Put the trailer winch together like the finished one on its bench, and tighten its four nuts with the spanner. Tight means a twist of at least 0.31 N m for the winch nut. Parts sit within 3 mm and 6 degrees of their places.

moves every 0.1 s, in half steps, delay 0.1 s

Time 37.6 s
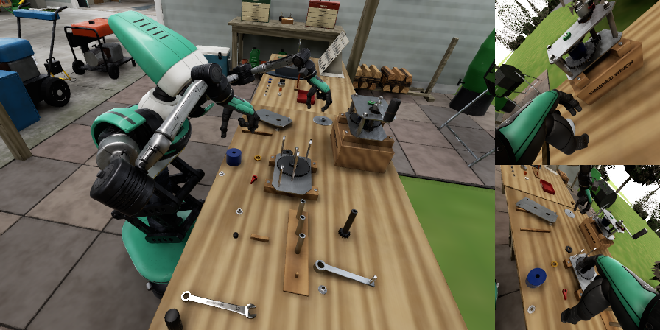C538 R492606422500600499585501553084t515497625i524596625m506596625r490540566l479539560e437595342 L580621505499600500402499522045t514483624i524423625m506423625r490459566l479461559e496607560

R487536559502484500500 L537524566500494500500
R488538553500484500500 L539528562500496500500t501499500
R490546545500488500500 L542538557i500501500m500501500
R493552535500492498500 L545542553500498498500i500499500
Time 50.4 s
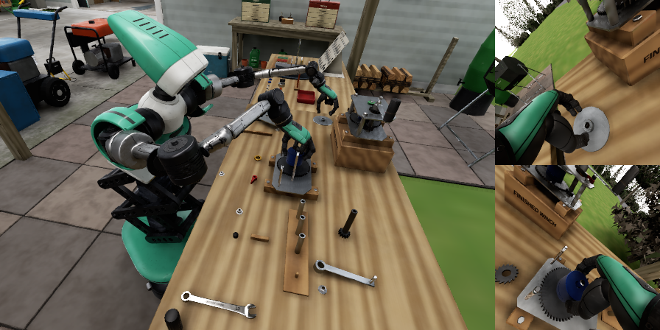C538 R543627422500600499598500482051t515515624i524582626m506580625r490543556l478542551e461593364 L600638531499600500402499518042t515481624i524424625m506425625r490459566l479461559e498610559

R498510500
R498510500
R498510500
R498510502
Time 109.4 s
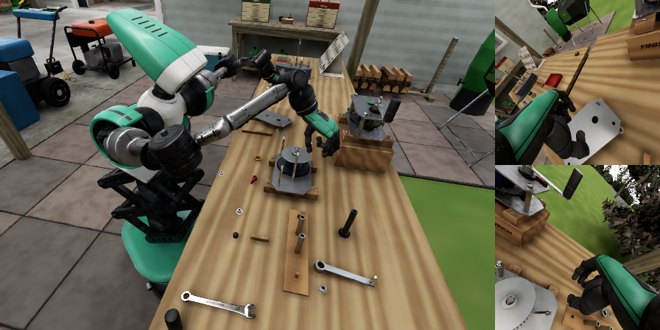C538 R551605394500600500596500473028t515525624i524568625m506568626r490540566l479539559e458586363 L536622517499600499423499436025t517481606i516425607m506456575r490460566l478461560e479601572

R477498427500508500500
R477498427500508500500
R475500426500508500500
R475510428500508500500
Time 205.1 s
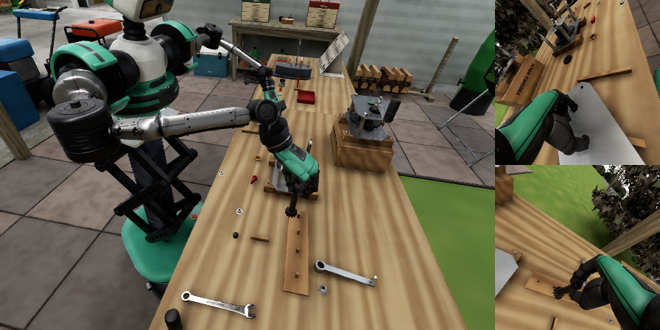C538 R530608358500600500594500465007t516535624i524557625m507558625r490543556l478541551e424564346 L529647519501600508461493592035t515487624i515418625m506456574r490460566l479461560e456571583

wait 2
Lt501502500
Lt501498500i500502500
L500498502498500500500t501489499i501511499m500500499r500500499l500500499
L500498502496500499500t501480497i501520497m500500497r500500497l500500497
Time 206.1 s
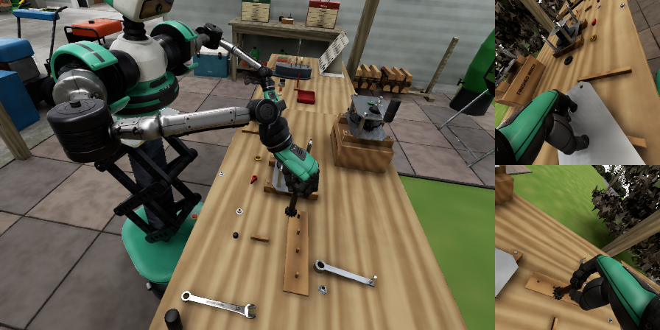C538 R530608358500600500594500465007t515536624i524557625m507558625r490543556l478541551e424564346 L529647519501600504461496592033t515486624i515421626m506456574r490460566l479461559e455571583

L500500502494498501500t501500500
L500500502496500501500t500499500i500501500
hold
hold
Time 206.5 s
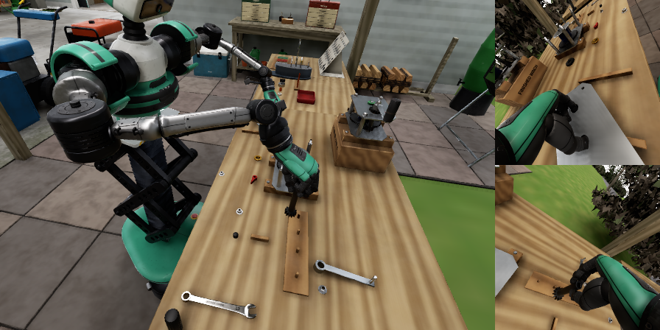C538 R530608358500600500594500465007t515536624i524557625m507558625r490543556l478541551e424564346 L529647519500600501460499592034t515487625i515420626m506456575r490460566l479461559e455571583

hold
hold
Lt500498500i500502500
Lt500495500i500506500
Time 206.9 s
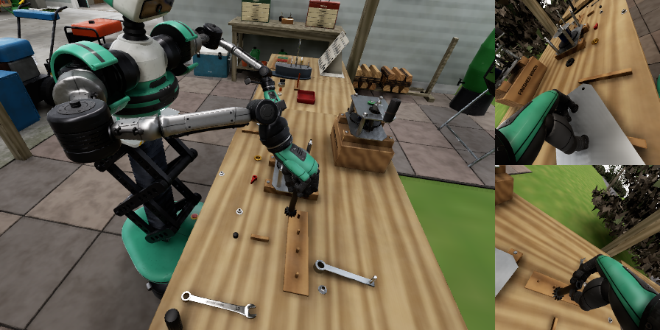C538 R530608358500600500594500465007t515536624i524557625m507558625r490543556l478541551e424564346 L529647519500600501461499592033t515486625i515420626m506456575r490460566l479461559e455571583

hold
Lt500499500i500502500
Lt501492498i501510498m500500499r500500499
Lt502482497i503519496m500500497r500500497l500500497
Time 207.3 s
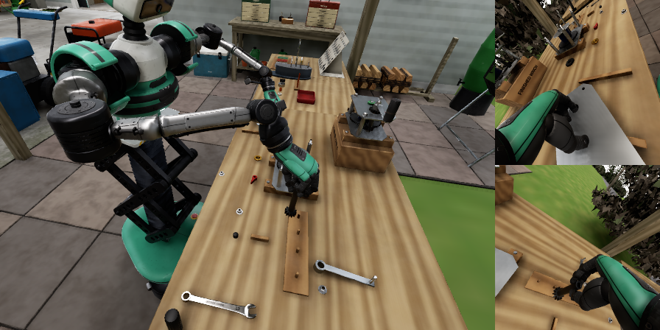C538 R530608358500600500594500465007t515536624i524557625m507558625r490543556l478541551e424564346 L529647519500600501461499592030t515485625i515423626m506456574r490460566l479461559e455571583

L498500500t502473494i503527493l501500497
Li503524494m500500497r500500497
Lt503472493i502522494m500500497r500500497l501499498
Lt504472493m500500497r500500497l500500498
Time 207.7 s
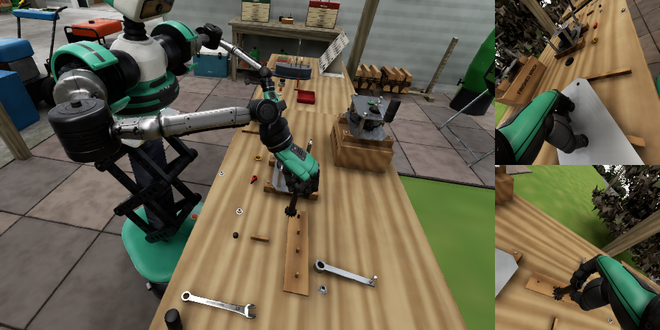C538 R531608358500600500594500465007t515536624i524557625m507558625r490543556l478541551e424564346 L529648519499600501461499592021t514481624i516433624m506456570r490460562l479461556e455571583

Lm500500497r500500497l500500498
Lt504474493m500500497r500500497l500500498
hold
Lm500500497r500499498l500499498
hold
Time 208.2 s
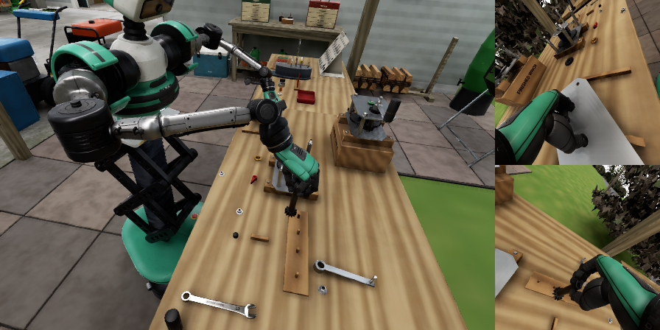C538 R531608358500600500594500465007t515536624i524557625m507558625r490543556l478541551e424564346 L529648519499600501461499592021t514480624i515433624m506456566r490460559l479460553e455571583

hold
L501492496m500499498r499499498l500499499
hold
L501490496502500498500
L499488496i502517495r500498499
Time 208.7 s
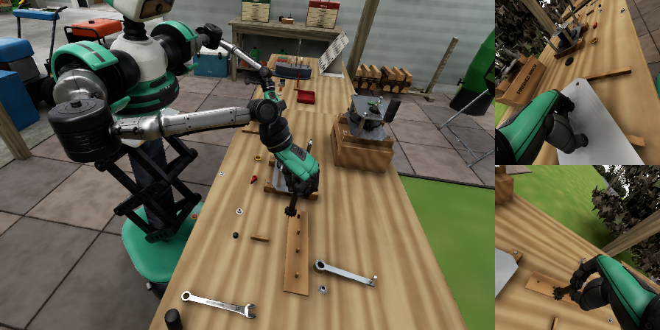C538 R531608358500600500594500465007t515536624i524557625m507558625r490543556l478541551e424564346 L529648519499600501461498592021t514480624i515433624m506455563r490458556l478459551e455571583

L499484496504498499500
L499482496504498499500
Rt503512496m500496498 L499480496506500499500
L499478494506500499500
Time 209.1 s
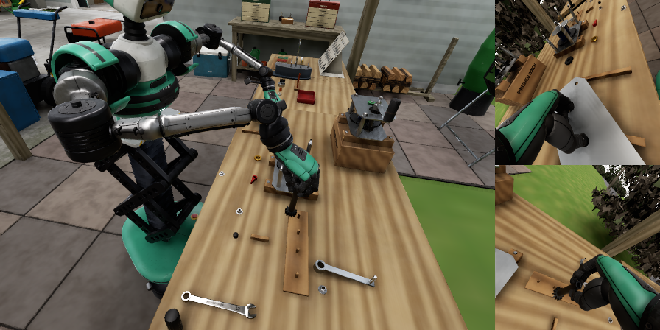C538 R531608358500600500594500465007t515536624i524557625m507558625r490543556l478541551e424564346 L529647519500600504460496592021t514481624i515434623m506455563r490457556l478459551e455571583

L501478494506500499500t504473493i502514497
L501482496506500499500
L500484498506500499500
L498484498506500499500t502477493i503516496
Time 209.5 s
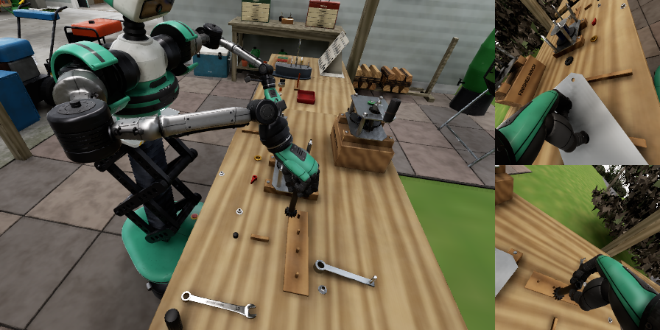C538 R531608358500600500594500465007t516535624i524557625m507558625r490543556l478541551e424564346 L529644519500600510461491591016t517476624i515435624m506455563r490457556l478459551e456570583

L498478498506500499500
L498478498506500501500
L498482500506500501500
L498488498504500501500
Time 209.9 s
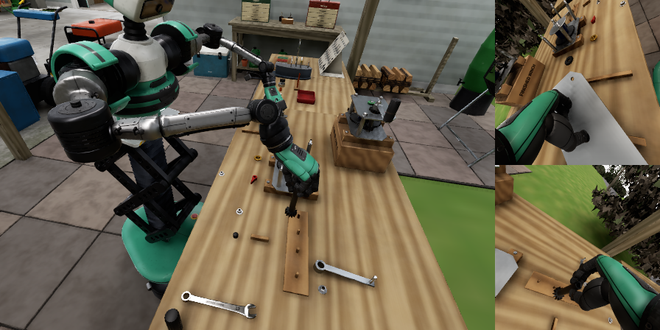C538 R531608358500600500594500465007t516535624i524557625m507558625r490543556l478541551e424564346 L529641519500599513460488591016t517476624i516435624m506455563r490457556l478459551e456570583

L498490498
L500490498502500500500
hold
L498492500
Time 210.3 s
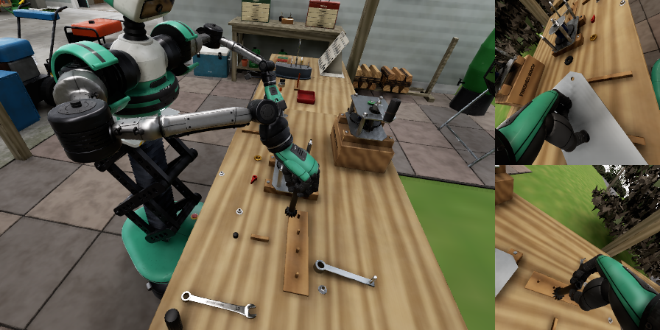C538 R531608358500600500594500465007t516535624i524557625m507558625r490543556l478541551e424564346 L529640519500599515460486591016t517476624i516435624m506455563r490457556l478459551e456570583

hold
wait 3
L496494497500504498500
L493494495500506498500
L489494492502510498500
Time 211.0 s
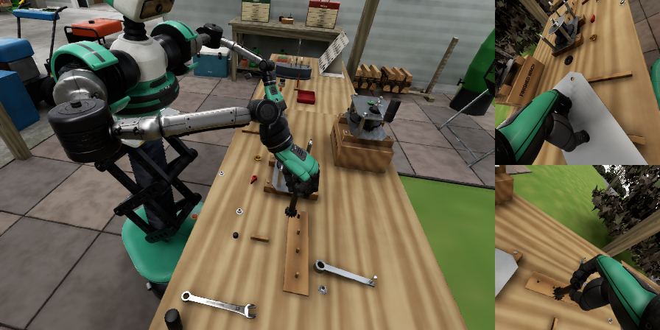C538 R531608358500600500594500465007t516535624i524557625m507558625r490543556l478541551e424564346 L529640519500599516461486591016t517476624i516435624m506455563r490457556l478459551e456570583

L485494491502512498500
L484494489502516498500
L482494489500518498500
L482496487500518498500
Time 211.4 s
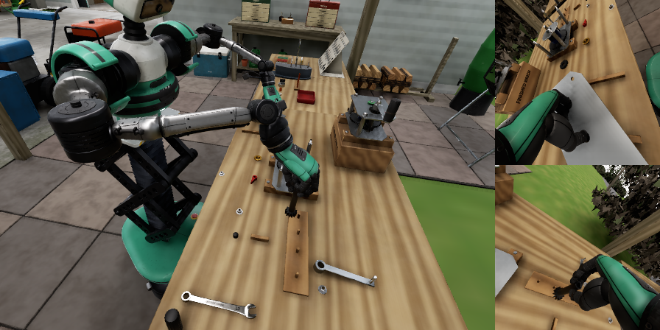C538 R531608358500600500594500465007t516535624i524557625m507558625r490543556l478541551e424564346 L526640517503599517471485594016t517476624i516435624m506455563r490457556l478459551e456570583

L482496489500518498500
L482496489502518498500
L482494487502518498500
L482494487502518498500
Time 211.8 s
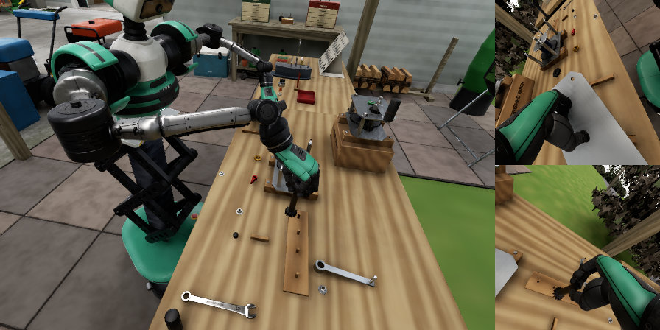C538 R531608358500600500594500465007t516535624i524557625m507558625r490543556l478541551e424564346 L523641514507598517483485597016t517476624i516435624m506455563r490457556l478459551e456570583

L482494487502520498500
L482494489500520498500
L482494487500518498500
L482496489502518498500t500477493i501515496
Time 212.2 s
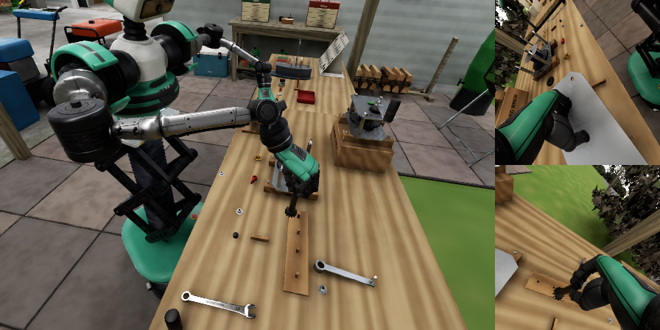C538 R531608358500600500594500465007t516535624i524557625m507558625r490543556l478541551e424564346 L520641512510598517495484599016t517476624i516435624m506455563r490457556l478459551e457570583

L482496487502518498500
L484494489502516498500
L485494491500514498500
L487494494500512498500
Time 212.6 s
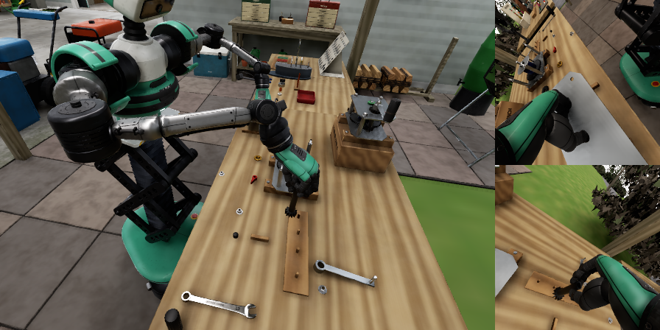C538 R531608358500600500594500465007t516535624i524557625m507558625r490543556l478541551e424564346 L517641510513598516507483598016t516476624i515435624m506455562r490457556l478459551e457570582

L491494494
L495494495500504500500
hold
hold
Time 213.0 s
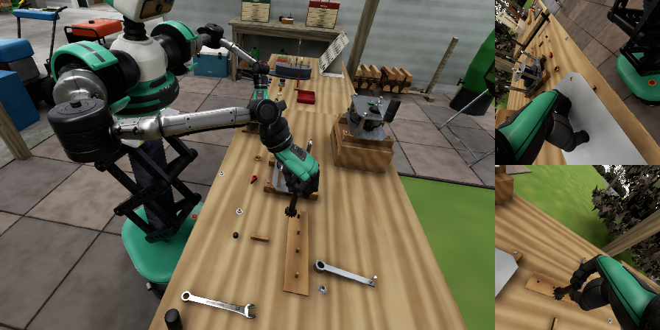C538 R531608358500600500594500465007t516535624i524557625m507558625r490543556l478541551e424564346 L515641508515598515513483598016t516476624i515435624m506455562r490457556l478459551e458570582

hold
L498496500
hold
L498500500
L498502500
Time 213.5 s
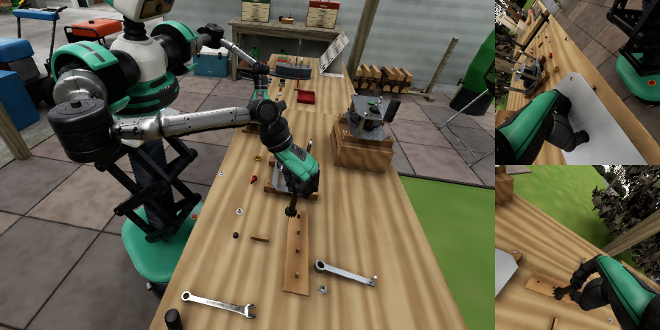C538 R531608358500600500594500465007t516535624i524557625m507558625r490543556l478541551e424564346 L515641508515598515513483598016t516476624i515435624m506455562r490457556l478459551e458570582

L498504500
L498502500
L498502500
L498502500
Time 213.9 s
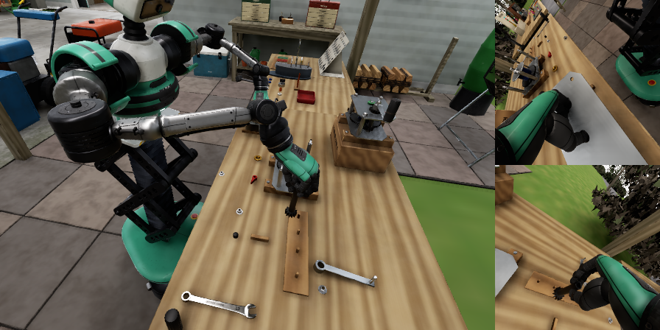C538 R531608358500600500594500465007t516535624i524557625m507558625r490543556l478541551e424564346 L515643509515598515513483598016t516476624i515435624m506455562r490457556l478459551e458570582

L498502500
hold
L496498499
L496496499500502502500t500478493i502514497
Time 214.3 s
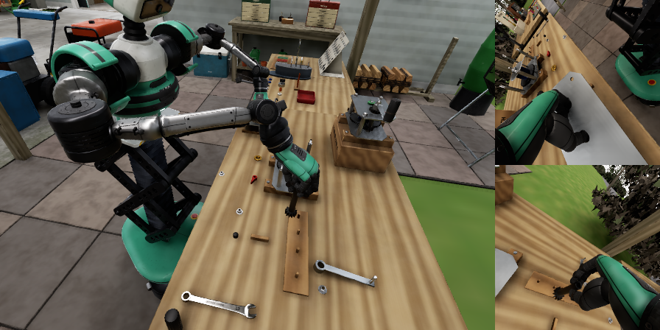C538 R531608358500600500594500465007t516535624i524557625m507558625r490543556l478541551e424564346 L515644509515598515513483598016t516476624i515435624m506455562r490457556l478459551e458570582

L496500497497502504500t500489497i501507498
L498500498t501500500i500501500
L498500498497500504500t501501500i500499500
L498498498497502504500
